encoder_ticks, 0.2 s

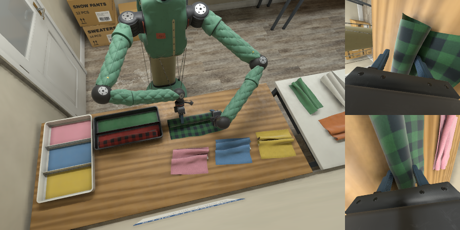R joints 87 27 -115 121 -144 78 18, 676 5 37, 60 0 -80, 80 0 60, 52. L joints 71 44 -87 92 105 -105 141, 688 240 38, -63 -1 -78, 78 1 -63, 68. Torso joints 687. Base. Camera 1195 -181 1272, -42 9 -90, 20 98 1
3037,2359,744,3422,408,2932,2254,52,2856,2546,1053,3099,3246,855,3658,68,687,0,0,2048

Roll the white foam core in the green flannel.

3038,2361,748,3420,423,2926,2247,49,2855,2549,1052,3103,3239,861,3658,70,687,0,0,2048
